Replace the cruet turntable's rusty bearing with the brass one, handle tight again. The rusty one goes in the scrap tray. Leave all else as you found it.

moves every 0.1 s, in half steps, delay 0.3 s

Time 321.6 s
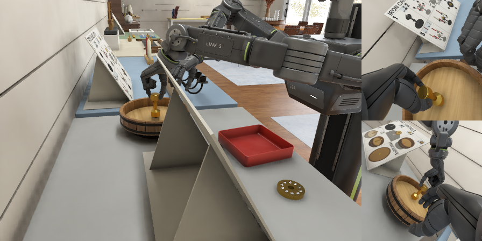C524 R500565468479594474442467426044t513511605i518567606m504567605r489568602l477570592e552505561 L480564441500600500596500471014t513480604i512443605m505463555r492466549l482466544e566524395

L502498500500420502500
L502498500500432500500
L502496500500448500500r500499499
L504496500498468500500
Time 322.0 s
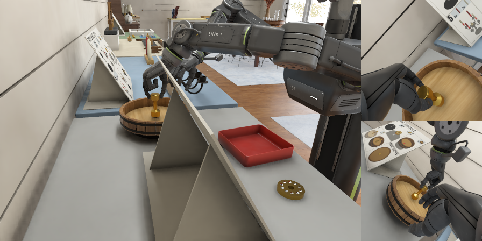C524 R501565468479594474442467426044t513511605i518567606m504567605r489568602l477570592e552505560 L479564441499600501597500525014t513480604i512443605m505462553r492465548l482465543e565519402

hold
hold
L504496500
hold
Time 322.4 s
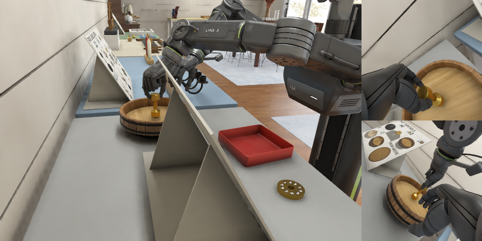C524 R500565467479594474442467426044t513511605i518567606m504567605r489568602l477570592e552505560 L479564441499600500589501546014t512480604i512443605m505462552r492465547l482465543e564518408

hold
hold
L504494500
L504492500
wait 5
